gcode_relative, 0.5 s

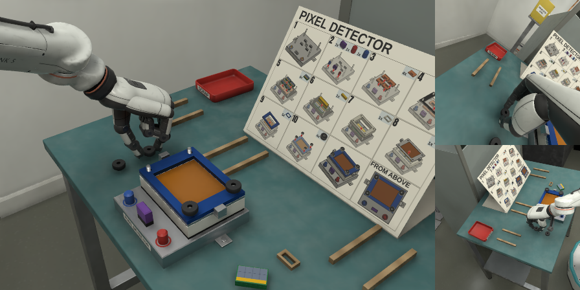R 579 115 27, 0 -1 -100, 94 -34 1, 9, tips 21 46 176, 22 88 178, 9 64 89, -14 61 80, -31 60 72. Base. Camera 68 -517 611, 61 52 -59, 64 -77 -2

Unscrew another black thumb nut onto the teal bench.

G91 G1 X-1.1 Y-0.6 Z-2.9 A0.0 B0.0 C0.0 S0.0
